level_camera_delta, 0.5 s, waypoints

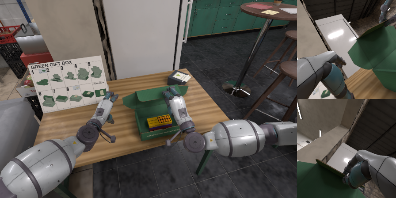R 79 498 562, -32 21 92, -7 -98 20, 0, tips 22 49 153, 30 68 155, 6 69 154. L -197 601 572, 10 71 70, -11 71 -70, 119, tips 21 14 152, 30 -130 154, 6 -130 155. Base. Camera 1505, -1 68 73, 100 1 0

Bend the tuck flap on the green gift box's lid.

R500505502498500499502t500498500i500501500m500501500 L500500501t500500500i500500500m500500500 B500500500
